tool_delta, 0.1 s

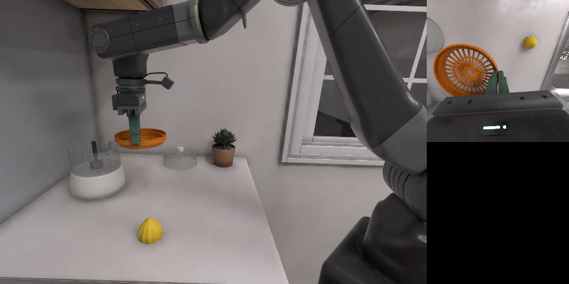R -195 179 556, 0 100 -1, 13 -1 -99, 3. Camera 370, 1 31 95, 100 -3 0

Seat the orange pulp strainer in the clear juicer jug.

R472483492501500468497
